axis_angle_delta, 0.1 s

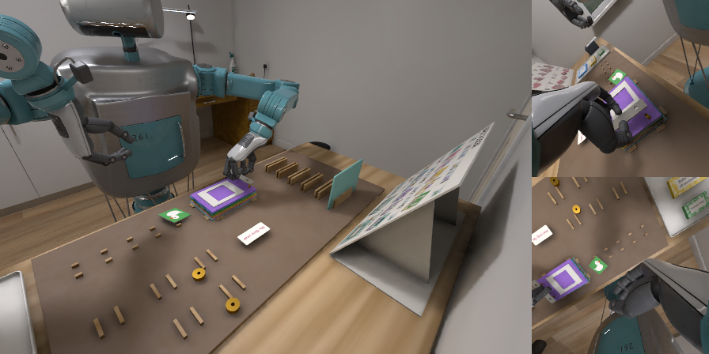R 390 -144 1011, -24 83 -50, 9 -49 -87, 12, tips 15 33 124, 21 61 125, 4 60 126. L 468 106 863, -3 1 -100, 0 100 1, 6, tips 18 -31 107, 18 -61 108, 6 -45 63. Base. Camera 932 -276 1230, -59 62 -52, 71 70 4

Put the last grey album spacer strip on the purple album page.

right position: 0.0 0.0 0.0; gripper: 1.2; thumb: 0.0 0.0 0.0; index: 0.0 0.0 0.0; middle: 0.0 0.1 0.0
left position: -0.3 1.1 -0.4; rotation: 0.80 0.59 0.06 1.1; gripper: 0.0; thumb: 0.1 -0.4 -0.3; index: 0.1 0.5 -0.2; middle: 0.0 0.0 0.0
base: 0.0 0.0 0.0
